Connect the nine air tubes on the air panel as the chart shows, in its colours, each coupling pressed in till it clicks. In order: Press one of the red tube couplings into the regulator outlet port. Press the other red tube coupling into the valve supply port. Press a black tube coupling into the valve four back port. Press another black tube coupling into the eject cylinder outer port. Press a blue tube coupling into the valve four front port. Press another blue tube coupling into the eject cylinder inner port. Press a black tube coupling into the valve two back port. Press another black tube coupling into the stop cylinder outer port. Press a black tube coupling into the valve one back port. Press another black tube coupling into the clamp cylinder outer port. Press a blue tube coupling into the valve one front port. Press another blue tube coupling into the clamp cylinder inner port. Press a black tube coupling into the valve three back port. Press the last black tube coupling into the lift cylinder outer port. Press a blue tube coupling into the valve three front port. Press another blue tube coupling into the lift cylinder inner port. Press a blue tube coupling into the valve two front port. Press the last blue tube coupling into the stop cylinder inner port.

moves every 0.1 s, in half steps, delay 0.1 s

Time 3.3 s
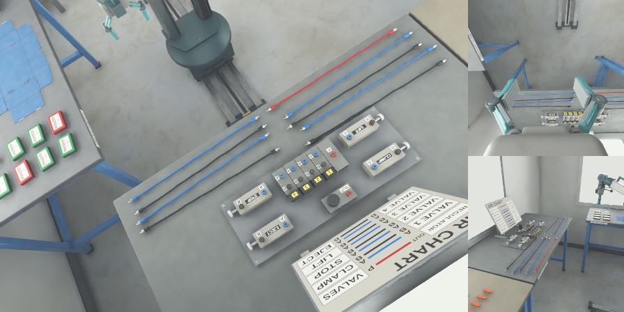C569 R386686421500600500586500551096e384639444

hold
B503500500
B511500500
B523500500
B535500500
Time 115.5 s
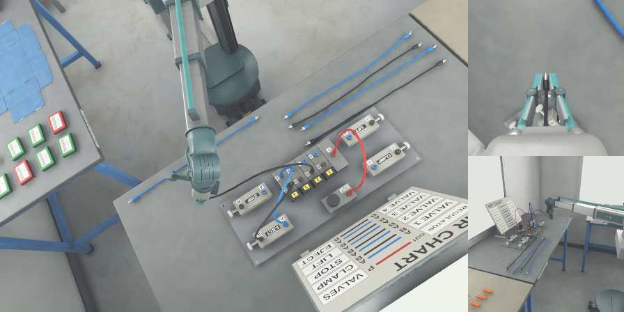C569 R428747299470594484515521597012e441694332

R541484499489522457500
R541482499489522457500
R538482499487522456500
R538482499487522456500
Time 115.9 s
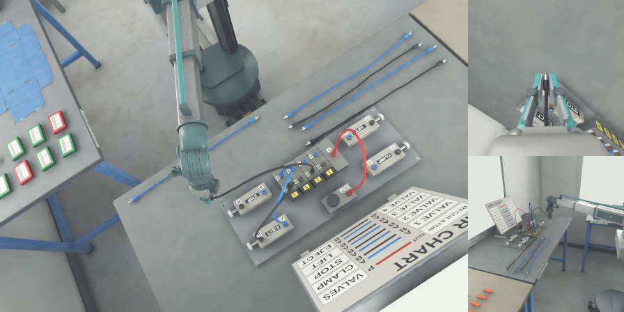C569 R434744299490598481531521593012e437690334

R538482499488522455500
R541482499488522455500
R541482499488522455500
R538482499489522457500
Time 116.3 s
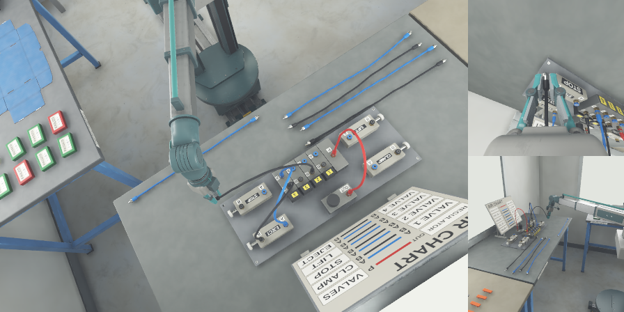C569 R440741299511596475546518587012e432688337

R540484498489522457500
R540486495488522458500
R543492492488522458500
R546498490488522458500
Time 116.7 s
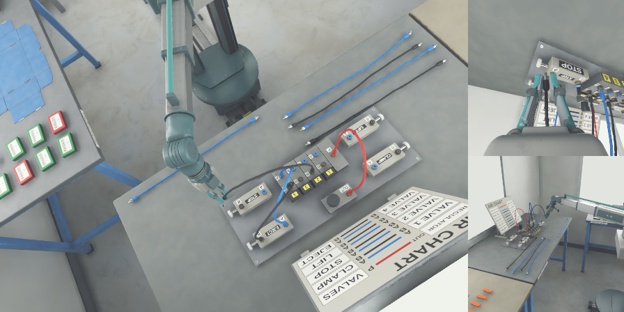C569 R446739298529590467559510580012e428689341

R550508484490520461500
R549518480491516468500
R540522479495510478500
R529524481497506487500
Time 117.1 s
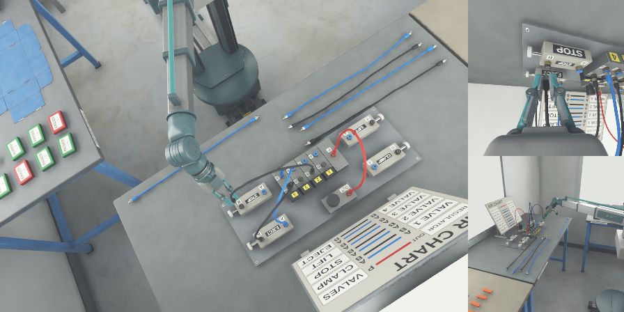C569 R454740296542581459569502573012e427694344

hold
R508508494
hold
hold
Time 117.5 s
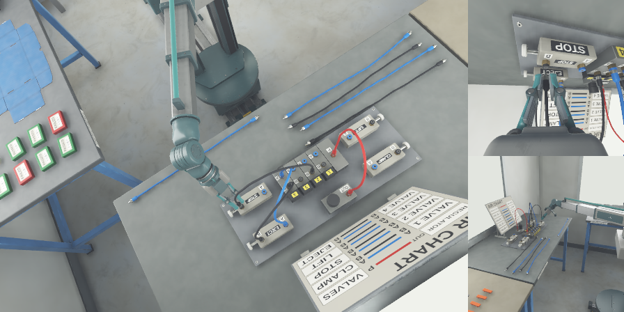C569 R456743294544579457570500572012e429698343

hold
R500508500
R498514501
R498518501
R500520500
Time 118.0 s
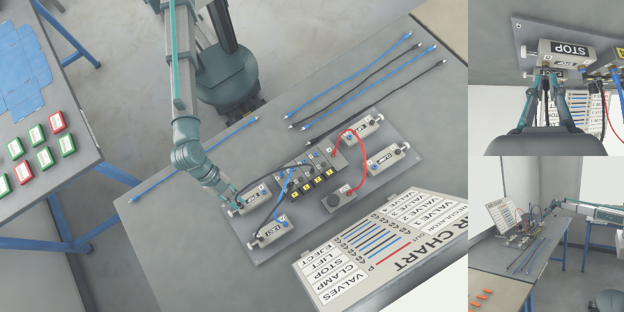C569 R456744294544579457570500572012e429698343

R502520499
R502524499
R503526497
R503530497
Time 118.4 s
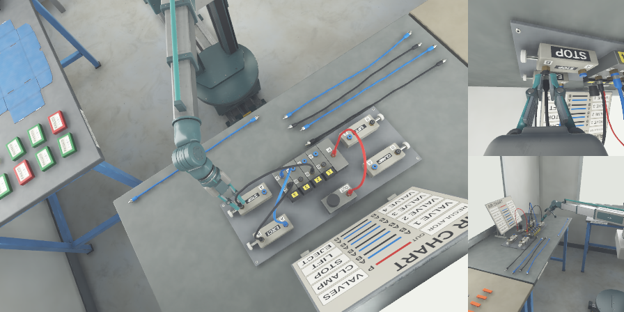C569 R456746294544579457570500571012e429701343

R503528497
hold
R502510499
R500504500
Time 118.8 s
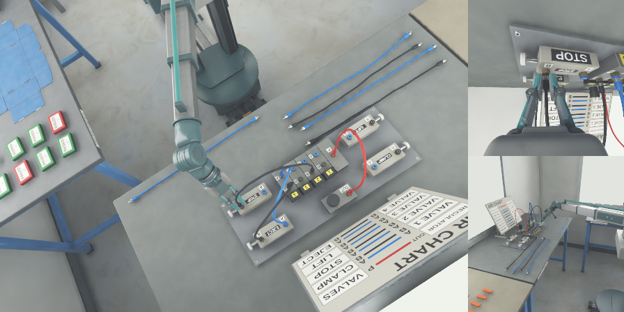C569 R456748294545578456570500571012e429703343

R500500500
R500498500
hold
hold
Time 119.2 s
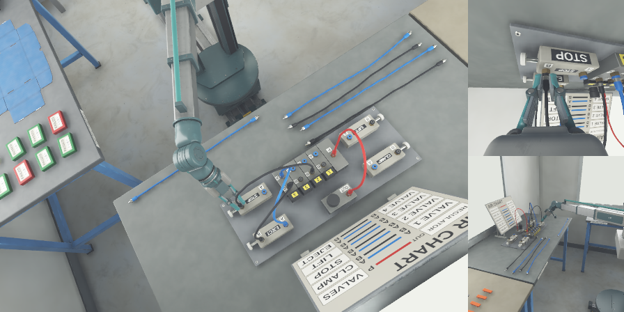C569 R456747294544579457570500572012e429702343

hold
hold
R498496501
hold
hold
R500496503500500500515
R500496503500500500509
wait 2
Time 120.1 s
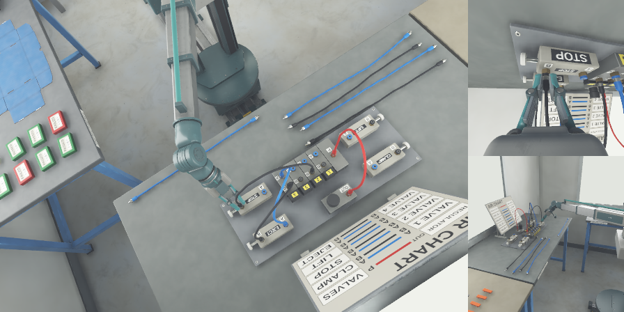C569 R456747294544579457570500572012e429702343

hold
hold
R497498503
R492492509
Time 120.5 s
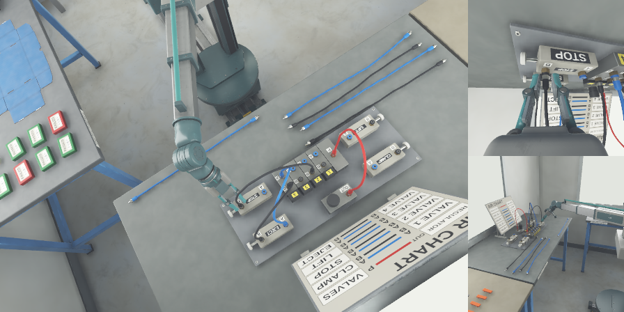C569 R456747294544579457570500572021e429702343

R488482523500498503500
R489472543501492510500
R501470560501486517500
R523476570504478526500
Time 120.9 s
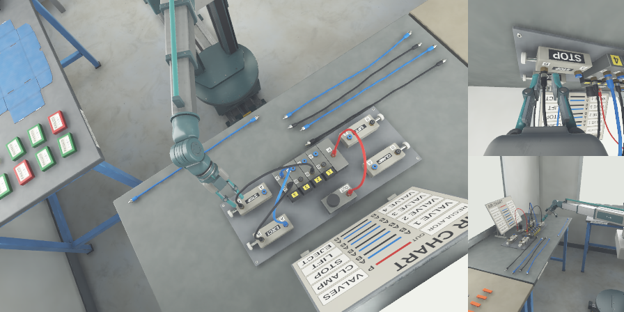C569 R455744298543580458569501573021e428699346

R545486572506472532500
R564496569507468536500
R576502564505466537500
R580506561507466539500
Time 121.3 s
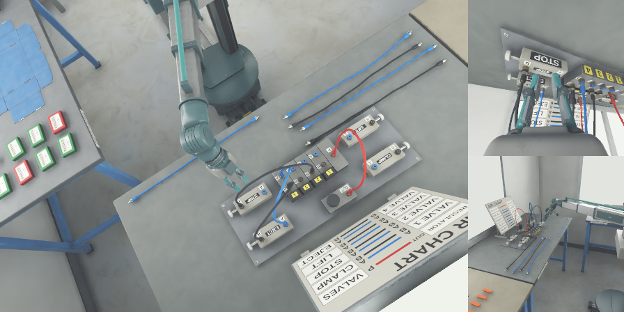C569 R461742309535587466556510582021e436693352

R583506561507466539500
R584506560507466539500
R587506560507466539500
R587504560505466540500
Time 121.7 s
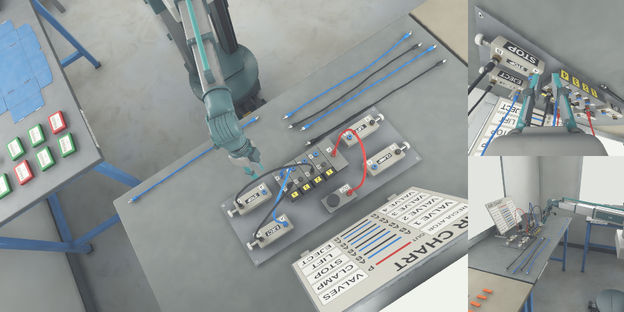C569 R474743318521594474538517591021e453691357

R590504560505466537500
R590502560505466537500
R590502560505466537500
R590502560507466539500
